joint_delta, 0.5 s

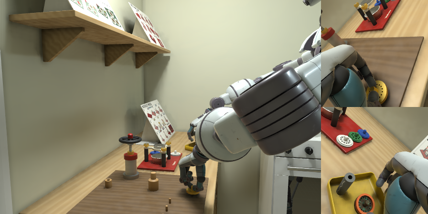R joints 82 76 -92 95 84 -28 -4, 658 -488 59, 0 0 -100, 92 40 0, 39, tips 22 17 144, 22 99 146, 9 55 93. L joints 75 61 -95 124 28 -46 53, 529 157 27, 0 0 -100, -85 53 0, 1, tips 24 -41 133, 28 -70 135, 9 -56 78. Torso joints 524. Base. Camera 281 1089 457, 37 -92 -12, -93 -37 -1

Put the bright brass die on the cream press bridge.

R505506507508501487501505t500497507i499504507m500500500 L510505505512516490493499t501495498i501505497m500500500 B500500500
